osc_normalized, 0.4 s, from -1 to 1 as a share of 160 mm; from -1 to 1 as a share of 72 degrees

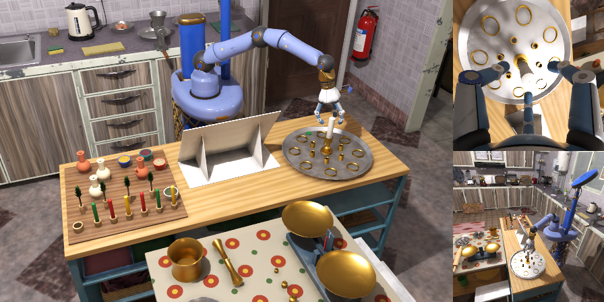R 588 425 189, 21 16 -96, 71 -71 4, 72, tips 0 -44 147, 38 22 147, -38 22 147. Base. Camera 1943 -516 1176, -76 26 -59, 32 95 0

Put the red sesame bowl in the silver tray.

[-0.021, -0.031, 0.144, 0.000, 0.000, 0.011, -0.01, 0.000, 0.000, 0.000, 0.000, 0.000, 0.000, 0.000, 0.000, 0.000, 0.000, 0.000, 0.000]
